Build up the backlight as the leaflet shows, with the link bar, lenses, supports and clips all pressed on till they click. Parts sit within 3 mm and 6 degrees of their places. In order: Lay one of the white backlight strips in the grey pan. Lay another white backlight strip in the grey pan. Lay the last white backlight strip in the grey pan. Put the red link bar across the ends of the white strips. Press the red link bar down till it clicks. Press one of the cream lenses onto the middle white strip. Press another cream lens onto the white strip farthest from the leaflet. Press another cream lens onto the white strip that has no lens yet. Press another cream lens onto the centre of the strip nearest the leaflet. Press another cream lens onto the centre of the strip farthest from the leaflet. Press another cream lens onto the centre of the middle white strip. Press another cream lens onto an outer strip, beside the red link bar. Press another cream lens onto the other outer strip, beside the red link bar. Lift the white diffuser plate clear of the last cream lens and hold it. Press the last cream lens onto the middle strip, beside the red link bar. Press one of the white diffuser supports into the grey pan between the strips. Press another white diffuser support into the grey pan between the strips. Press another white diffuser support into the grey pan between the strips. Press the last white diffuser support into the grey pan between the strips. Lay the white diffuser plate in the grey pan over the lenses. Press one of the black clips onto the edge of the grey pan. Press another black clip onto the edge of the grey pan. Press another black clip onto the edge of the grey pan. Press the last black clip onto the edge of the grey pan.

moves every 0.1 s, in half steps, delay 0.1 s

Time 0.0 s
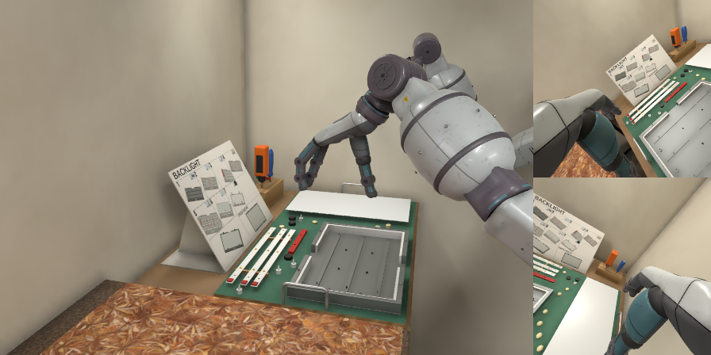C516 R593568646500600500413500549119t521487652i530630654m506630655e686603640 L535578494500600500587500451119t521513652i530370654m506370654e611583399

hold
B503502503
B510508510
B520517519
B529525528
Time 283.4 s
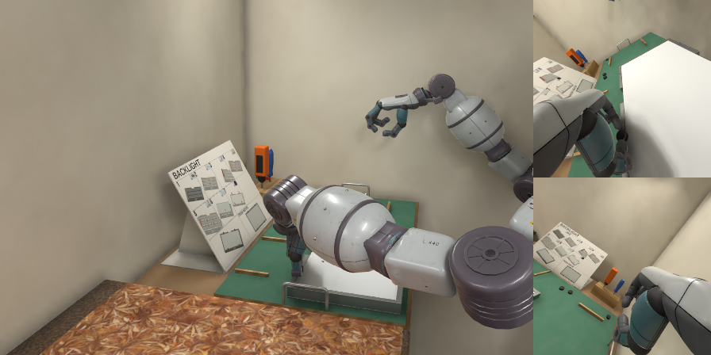C516 R594584660464593509410463522006t524539633i526577636m509554593e716620626 L516641523500600500494500400014t523467633i526422635m508445579e581588411

L498498501t501498500m500500507
L499482508500496500500m500500507
L501464522500492500500m500500507
L501460553500488500500m500500506
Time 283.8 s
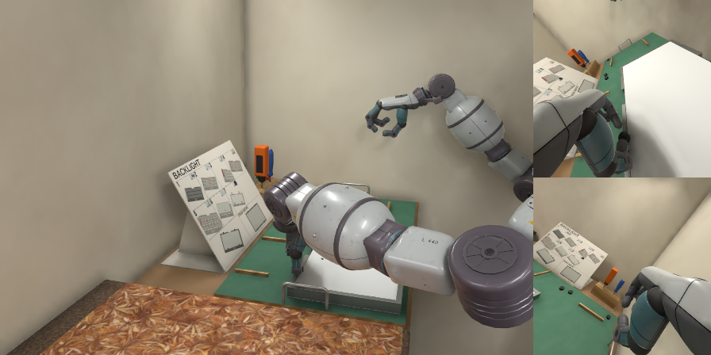C516 R594584660464593509410463521006t524539633i526577636m509554593e716620626 L516639525500600500497500400014t524466633i526419635m508445587e581588411

L501470585500484500500i500499500m500500505
L501484602499482498500
L502492606500480500500
L502498606501480502500e483504576
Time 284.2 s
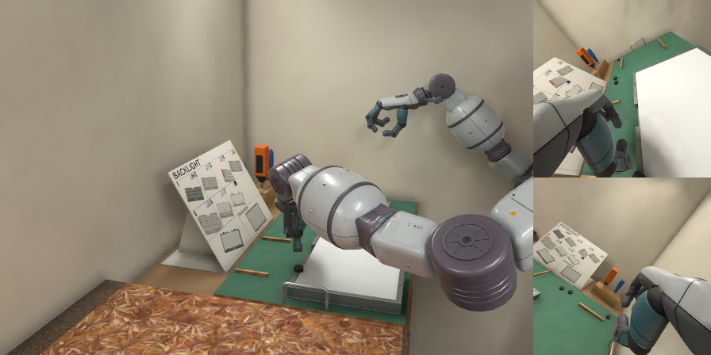C516 R594584660464593509410463522006t524539633i526577636m509554593e716620626 L516633542501600500508500400013t524466633i526418635m508446593e577587421

L501502605500480503500
L499500603500478503500
L501500605501478502500
L503500605501478502500
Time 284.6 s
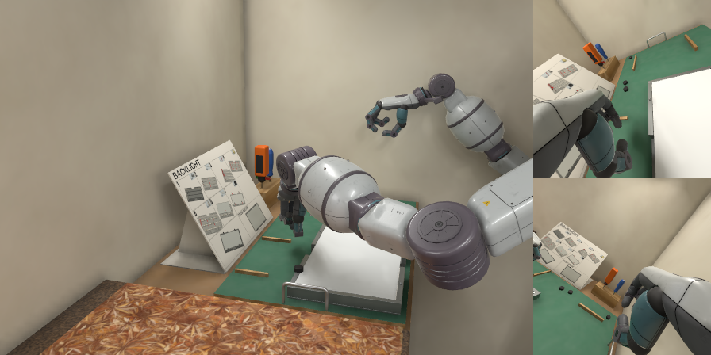C516 R594584660464593509410463522006t524539633i526577636m509554593e716620626 L516633565501600499524499403014t524466633i526418635m508446593e574588439

L503500605501478502500
L501500605500478503500
L501500602500478503500
L499500603502478503500e504488593
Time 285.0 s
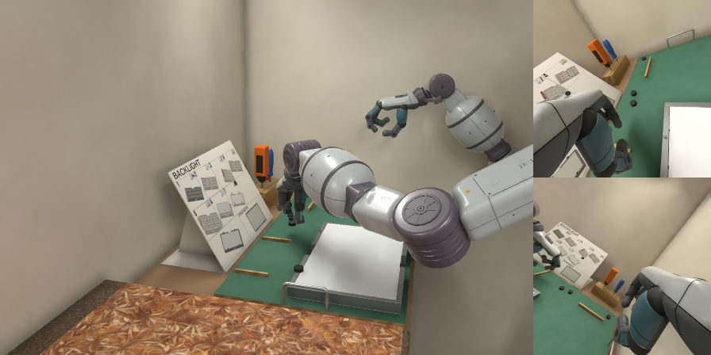C516 R594584660464593509410463522006t524539633i526577636m509554593e716620626 L516633587501600499539499408014t524466633i526418635m508446593e573588459

L499504603502480503500
L501514602500480503500
L502524596500482503500
L502538569500486503500
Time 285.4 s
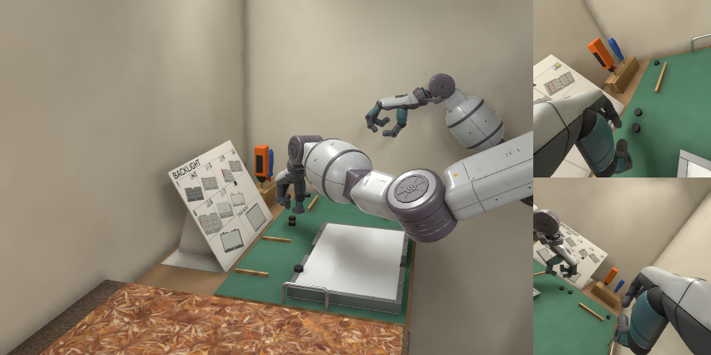C516 R594584660464593509410463522006t524539633i526577636m509554593e716620626 L516635609502600499552499415014t524466633i526418635m508446593e575585480

L501546536502492503500
L498532511502496503500
hold
L498500497
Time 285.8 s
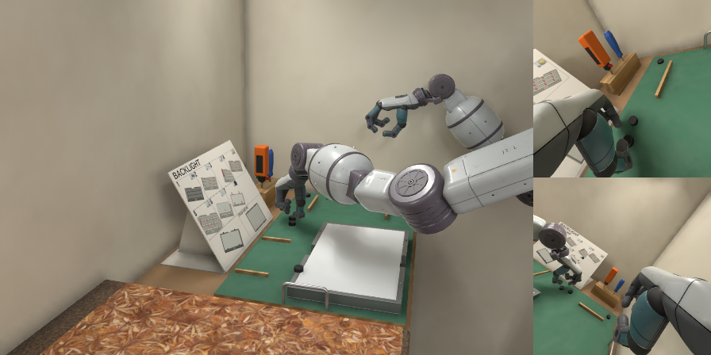C516 R594584660464593508410463522006t524539633i526577636m509554593e716620626 L517642617501600500557500418014t524466633i526418635m508446593e580585492

hold
hold
hold
L502514499
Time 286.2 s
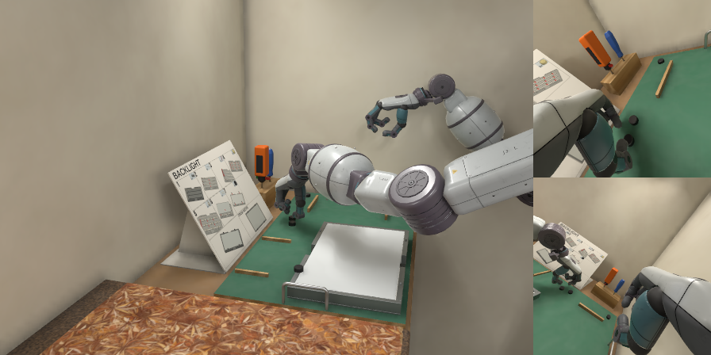C516 R594584660464593508410463522006t524539633i526577636m509554593e716620626 L516642616500600500557500418014t524466633i526418635m508446593e580586491

L504528499
L504532499
L502522499
L500516500
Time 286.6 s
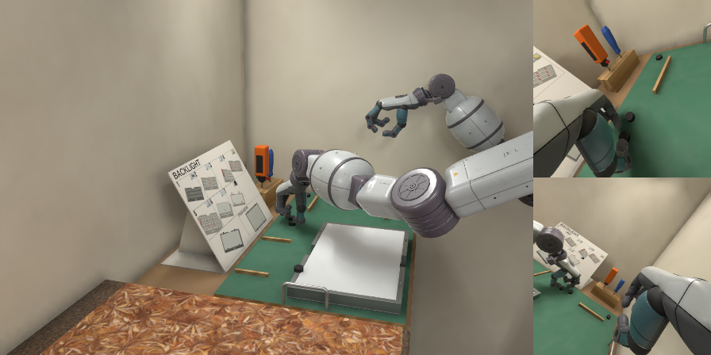C516 R594584660464593509410463522006t524539633i526577636m509554593e716620626 L517647616500600500557500418014t524466633i526418635m508446593e581587492

L500512500
hold
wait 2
Lt500497500i500503500
Lt500495500i500504500
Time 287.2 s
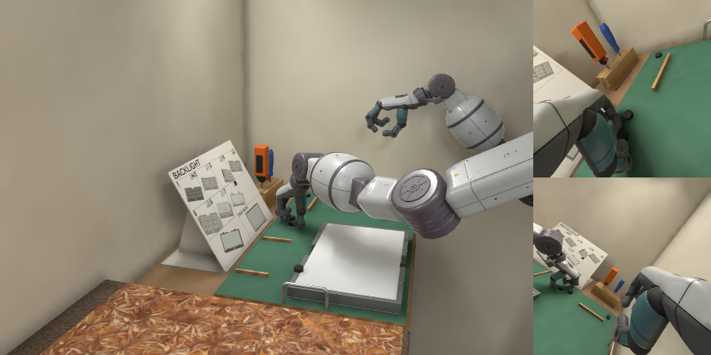C516 R594584660464593509410463521006t524539633i526577636m509554593e716620626 L517649616500600500557500418013t524466633i526418635m508446593e582588492

Li500504500
Li500504500
Lt500501500i501504500
Lt500502500i500501500
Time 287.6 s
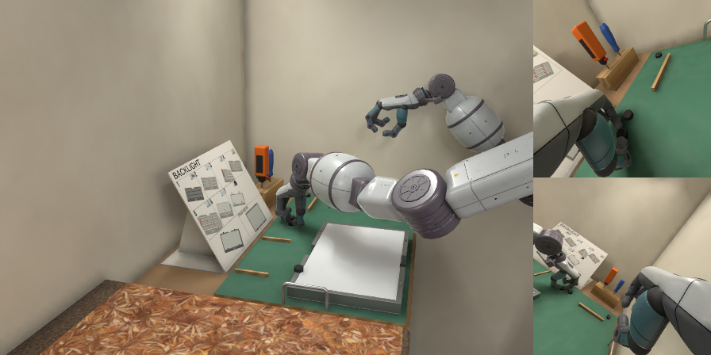C516 R594584660464593509410463522006t524539633i526577636m509554593e716620626 L517648616500600500557500418007t524461633i526422635m508446593e582588492

Lt500499499i500502499m500500497
Li500501499m500501496
L500498500t501496499i501503499
L500492500m500500496
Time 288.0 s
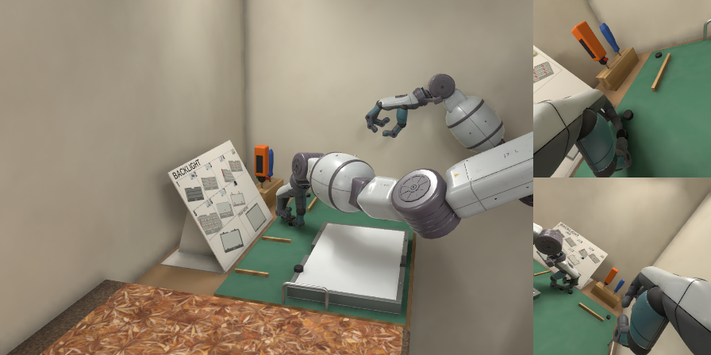C516 R594584660464593508410463522006t524539633i526577636m509554593e716620626 L517648616500600500557500418007t524462633i526424635m508446590e582588492

L500478500
L500458500500502500500t500497499i500503499m500500497
L508448484500508500500m500500498e479484471
L524450458500516500500
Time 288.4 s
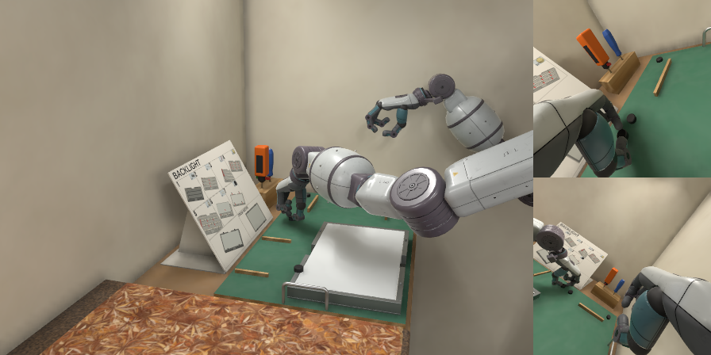C516 R594584660463593508410463522006t524539633i526577636m509554593e716620626 L517642616500600500556500417006t524461633i527424635m508446586e580587491

L539462434499524498500
L549480417499530498500
L551490410499532498500
L553498409500532497500
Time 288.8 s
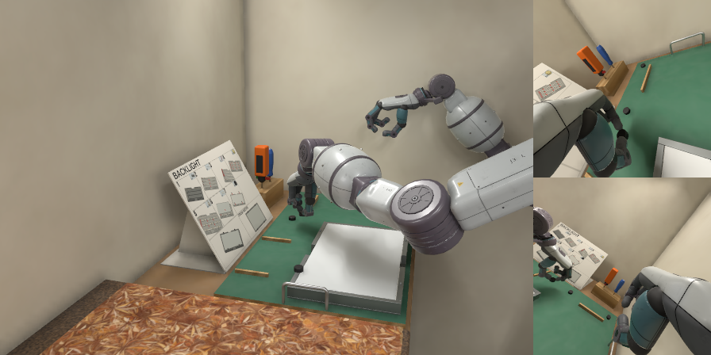C516 R594584660463593508410462521006t524539633i526577636m509554593e716620625 L526635601499600500540501408006t524461633i526424635m508446585e576589474

L547498421499530496500
L537502435498522497500
L524500458498512497500
L512502482
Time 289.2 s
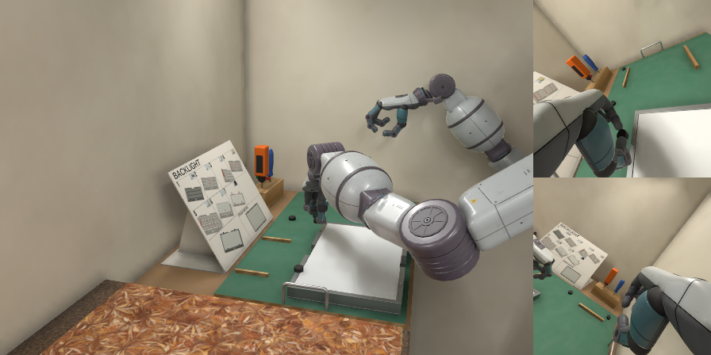C516 R594584660463593508410462521006t524539633i526577636m509554593e716620625 L535635586499600500523501403006t524461633i526424635m508446585e576592455

L502502496499502498500
hold
hold
L504512499
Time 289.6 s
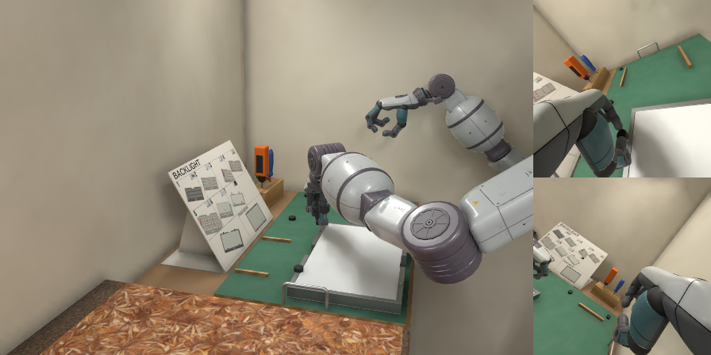C516 R594584660464593508410463522006t524539633i526577636m509554593e716620625 L536635585499600500521500402006t524461633i526424635m508446585e576593453

L506524498
L504528499
L500518500
L498514501e499498498
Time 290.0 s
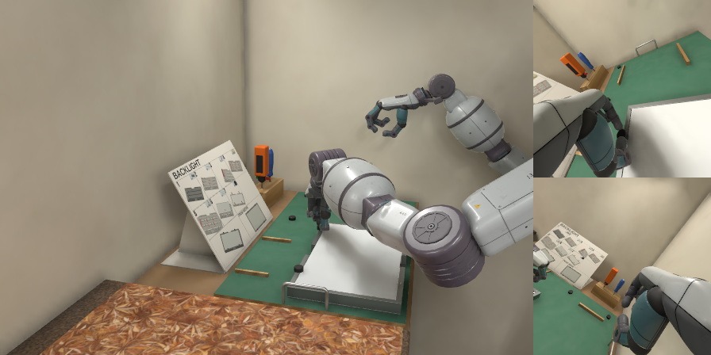C516 R594584660464593509410463522006t524539633i526577636m509554593e716620625 L536639585500600500521500402006t524461633i526424635m508446585e577594452

L499514498
L499514498i501504498m500500499
L500518500
L500518500
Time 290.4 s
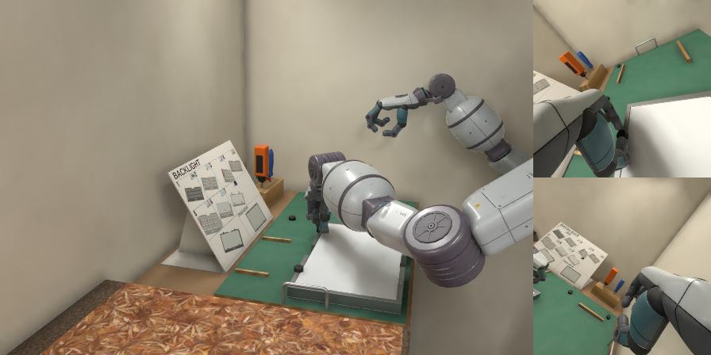C516 R594584660463593509410462521006t524539633i526577636m509554593e716620625 L536641585499600500521500402007t524462633i527424634m508446584e577594452

L502516499499500498500
L502508499
L500504500
L500502500
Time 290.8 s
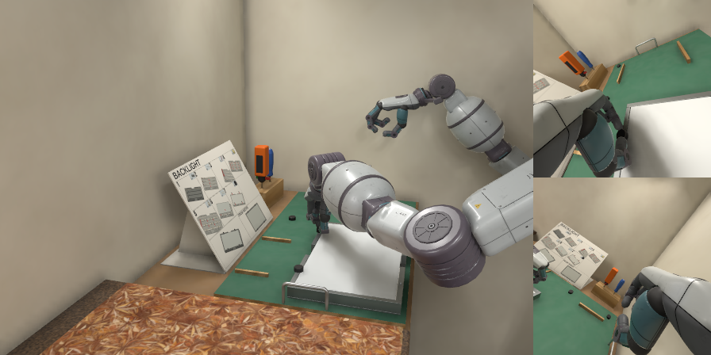C516 R594584660464593508410463522006t524539633i526577636m509554593e716620625 L536641585500600500522500402007t524462632i527424634m509446584e577594452

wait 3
Li500502500
Lt500499500i500501500
Lt500501500i500499500
hold
Lt500502500i500498500
